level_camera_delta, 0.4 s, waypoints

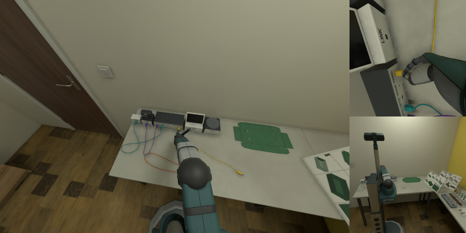R 19 828 467, -31 30 90, 31 93 -20, 0, tips 26 56 118, 22 73 124, 5 40 64. Base. Head 100 54. Camera 878, 0 81 59, 100 0 0

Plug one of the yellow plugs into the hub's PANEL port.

R497500504501499500521t504473508i499512500 B500500500
